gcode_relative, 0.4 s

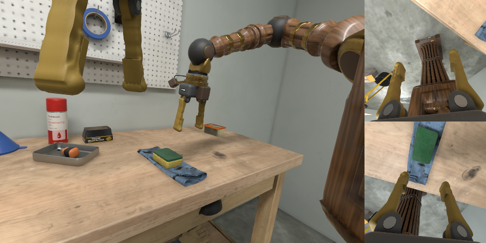R 389 -383 150, 7 -6 -100, -65 -76 0, 72. L 430 -16 264, 0 0 -100, 0 -100 0, 100. Camera 330 146 265, 15 -97 -20, -98 -17 9

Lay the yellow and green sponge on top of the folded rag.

M2
